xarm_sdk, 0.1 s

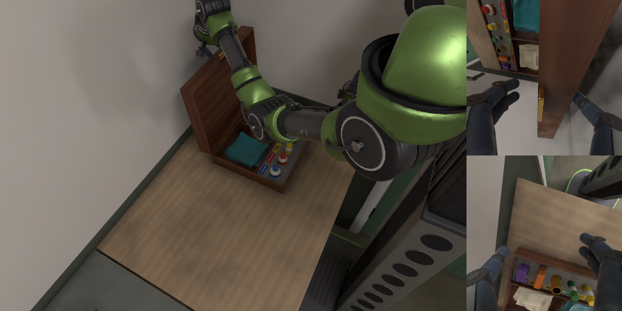R 198 -317 122, 0 -7 -100, -38 92 -6, 110, tips 0 -64 146, 12 63 147, -12 63 147. L 618 -181 328, -18 -34 -92, 98 -3 -18, 79, tips 0 49 145, 12 -47 146, -12 -47 147. Base. Camera 116 591 983, 33 -52 -79, -87 -49 -3
right.set_servo_cartesian([197.9, -317.1, 121.6, -176.3, -1.5, -157.9])
right.set_gripper_position(743)
right.move_thumb(0.0, -64.2, 145.9)
right.move_index(11.5, 63.1, 146.9)
right.move_middle(-11.5, 63.1, 146.6)
left.set_servo_cartesian([618.0, -181.0, 327.7, -169.0, 19.8, 92.2])
left.set_gripper_position(532)
left.move_thumb(0.0, 49.3, 145.1)
left.move_index(11.5, -46.6, 146.3)
left.move_middle(-11.5, -47.0, 146.7)
base.move(0.0, 0.0, 0.0)

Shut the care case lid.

right.set_servo_cartesian([197.8, -317.1, 121.6, -176.3, -1.5, -157.9])
right.set_gripper_position(746)
right.move_thumb(0.0, -64.5, 145.9)
right.move_index(11.5, 63.5, 146.8)
right.move_middle(-11.5, 63.4, 146.9)
left.set_servo_cartesian([602.6, -182.8, 332.9, -165.2, 19.9, 91.0])
left.set_gripper_position(526)
left.move_thumb(0.0, 48.2, 145.2)
left.move_index(11.5, -47.0, 146.3)
left.move_middle(-11.5, -47.3, 146.7)
